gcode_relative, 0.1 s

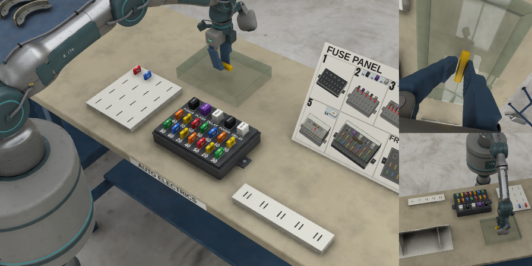R 747 -210 57, -1 0 -100, 98 -18 -1, 18. Base. Camera -552 -984 1221, 59 41 -70, 50 -86 -8

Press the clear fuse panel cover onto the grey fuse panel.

G91 G1 X0.0 Y0.0 Z0.0 A0.0 B0.0 C0.0 S0.0
